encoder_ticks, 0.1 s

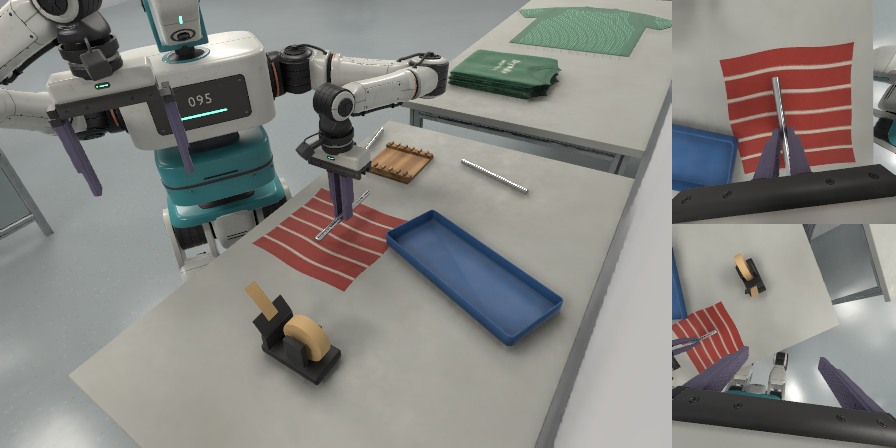R joints 120 25 -80 83 -63 115 -114, 424 -120 306, 0 0 -100, 0 -100 0, 128. L joints 84 60 -76 130 -87 99 13, 344 230 55, 0 0 -100, -84 -55 0, 13. Torso joints 306. Base. Camera 1087 -17 659, -74 23 -63, 35 93 -8
3419,2337,1140,2987,1327,3357,747,128,3003,2731,1186,3524,1060,3173,2194,13,306,0,0,2048

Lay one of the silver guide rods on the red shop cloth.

3418,2338,1139,2989,1327,3356,748,128,3004,2686,1163,3544,1052,3155,2253,7,306,0,0,2048
